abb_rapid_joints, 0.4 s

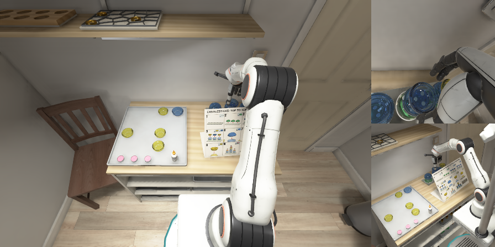R joints 9 38 84 -49 35 52, 790 -165 166, 1 -2 -100, 77 -64 2, 98, tips 21 7 177, 34 126 178, 9 126 178, -14 57 94, -31 55 84. Torso joints 586. Base. Head 0 50. Camera 19 156 828, 64 0 -77, 0 -100 0
MoveAbsJ [8.6,38.0,84.1,-48.7,35.1,51.7], vmax, fine, tool0;
g_MoveTo 97.7;
Set_thumb [21.3,6.9,176.7];
Set_index [33.7,125.9,178.4];
Set_middle [8.8,126.0,178.0];
Set_ring [-13.7,57.0,93.6];
Set_little [-30.5,55.2,84.3];
Set_torso [586.5];
Set_base [0.0,0.0,0.0];
Set_head [-0.1,50.5];

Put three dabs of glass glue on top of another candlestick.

MoveAbsJ [6.0,37.9,84.6,-51.1,34.0,45.0], vmax, fine, tool0;
g_MoveTo 98.2;
Set_thumb [21.4,7.0,176.8];
Set_index [33.7,126.1,178.4];
Set_middle [8.7,126.3,178.0];
Set_ring [-13.8,57.1,93.5];
Set_little [-30.0,56.0,83.6];
Set_base [0.1,0.0,0.0];
